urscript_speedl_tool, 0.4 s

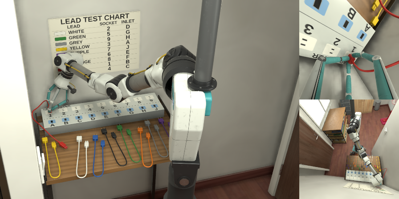R -456 1231 1730, -43 89 -13, -85 -45 -28, 13, tips 0 -5 194, 17 7 198, -14 6 198. Base. Camera 2116, 2 56 83, 100 -3 0

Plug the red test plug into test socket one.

speedl(in_tool([0.001, 0.010, -0.017, 0.00, 0.00, 0.00]), a=5)
rq_move(229)
set_thumb([0.000, -0.003, 0.003])
set_index([-0.002, 0.003, 0.000])
set_middle([0.003, 0.000, 0.000])
set_base([0.000, 0.000, 0.000])
